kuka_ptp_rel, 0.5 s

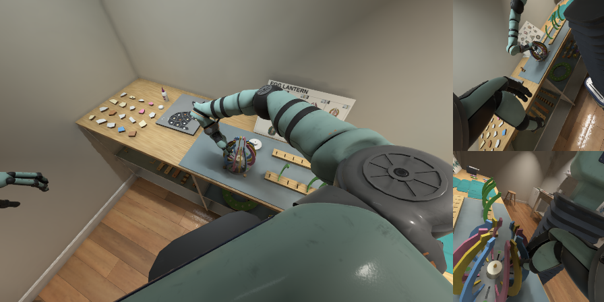R joints 74 27 -99 55 -114 129 7, 409 -208 153, -10 -39 -91, -99 11 6, 8, tips 13 29 105, 18 49 106, 3 50 105. L joints 18 85 -15 104 141 -83 -31, 383 367 334, 0 -2 -100, -34 94 -2, 46, tips 12 -10 104, 18 -69 106, 3 -69 106. Torso joints 448. Base. Head -25 55. Camera 59 -29 709, 52 -24 -82, -42 -91 0

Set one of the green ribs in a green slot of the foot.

R: PTP_REL {A1 4.66, A2 3.87, A3 3.39, A4 8.90, A5 -0.96, A6 5.03, A7 1.98}
R: GRIP(14.5)
R: SET_thumb({thumb_x -0.2, thumb_y -2.9, thumb_z 0.0})
R: SET_index({index_x 0.0, index_y 3.9, index_z 0.0})
R: SET_middle({middle_x 0.0, middle_y 3.7, middle_z 0.0})
L: PTP_REL {A1 -0.08, A2 0.03, A3 0.04, A4 0.10, A5 -0.04, A6 0.08, A7 0.01}
L: GRIP(46.3)
